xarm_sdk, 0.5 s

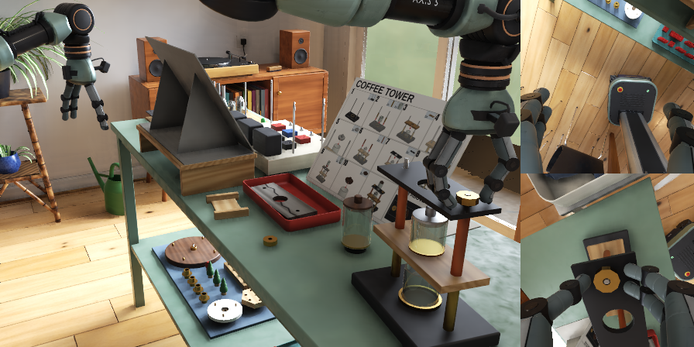R 384 -682 243, 0 0 -100, -72 69 0, 38, tips 0 -28 145, 12 27 147, -12 27 147. L 390 238 193, 0 0 -100, 0 -100 0, 126, tips 0 75 145, 12 -74 147, -12 -74 147. Base. Camera -304 -889 525, 72 60 -36, 64 -77 0
right.set_servo_cartesian([384.4, -681.7, 243.4, -179.9, 0.1, -133.7])
right.set_gripper_position(256)
right.move_thumb(0.0, -28.0, 145.5)
right.move_index(11.5, 27.3, 146.6)
right.move_middle(-11.5, 26.8, 146.9)
left.set_servo_cartesian([389.5, 238.2, 193.3, -179.9, 0.1, 0.0])
left.set_gripper_position(850)
left.move_thumb(0.0, 75.1, 145.4)
left.move_index(11.5, -74.1, 146.5)
left.move_middle(-11.5, -74.1, 146.5)
base.move(0.0, 0.0, 0.0)

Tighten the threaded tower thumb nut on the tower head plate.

right.set_servo_cartesian([384.4, -681.8, 243.5, -179.9, 0.1, -133.9])
right.set_gripper_position(139)
right.move_thumb(0.0, -21.5, 145.5)
right.move_index(11.5, 17.9, 146.5)
right.move_middle(-11.5, 15.7, 146.9)
left.set_servo_cartesian([389.4, 238.3, 193.4, -179.9, 0.1, 0.0])
